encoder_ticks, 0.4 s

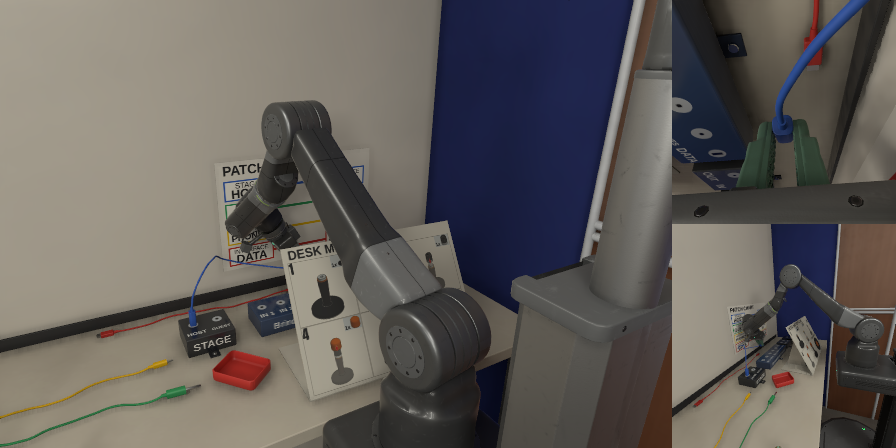R joints -9 61 65 -34 64 -63, 697 -72 90, -1 -51 -86, 100 0 -1, 14. Torso joints 538. Base. Camera -358 388 631, 83 -45 -34, -48 -88 1
1951,2747,2786,1660,2772,1330,14,538,0,0,2048

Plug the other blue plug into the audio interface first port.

1955,2693,2760,1865,2779,1202,0,539,0,0,2048
